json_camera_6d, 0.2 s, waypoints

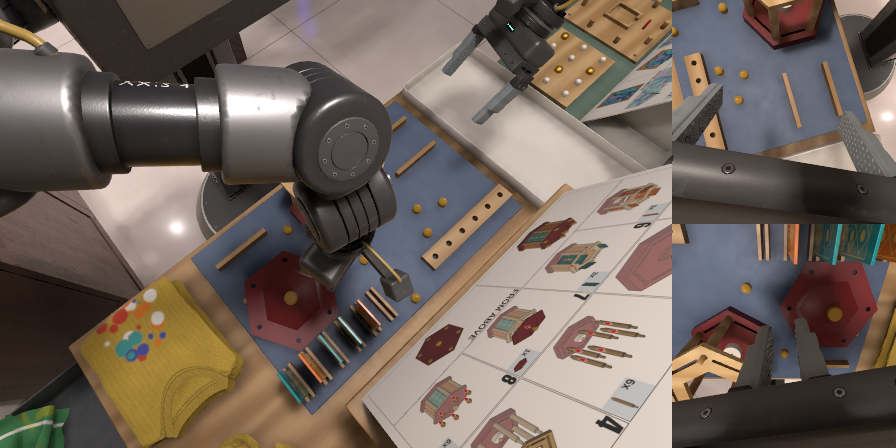R 8 54 515, 0 36 93, -56 77 -29, 22. L 216 -221 591, -49 53 69, -26 -85 47, 110. Base. Camera 703, -1 -36 -93
{"right": {"position": [0.008, 0.054, 0.515], "rotation": [0.826, 0.526, -0.204, -0.564, 0.772, -0.293], "gripper": 0.022}, "left": {"position": [0.216, -0.221, 0.591], "rotation": [-0.831, -0.054, -0.554, -0.256, -0.846, 0.467], "gripper": 0.110}, "base": [0.000, 0.000, 0.000]}

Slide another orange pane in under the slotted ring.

{"right": {"position": [0.016, 0.071, 0.508], "rotation": [0.724, 0.640, -0.257, -0.690, 0.677, -0.257], "gripper": 0.022}, "left": {"position": [0.215, -0.221, 0.591], "rotation": [-0.831, -0.054, -0.554, -0.256, -0.846, 0.467], "gripper": 0.110}, "base": [0.000, 0.000, 0.000]}
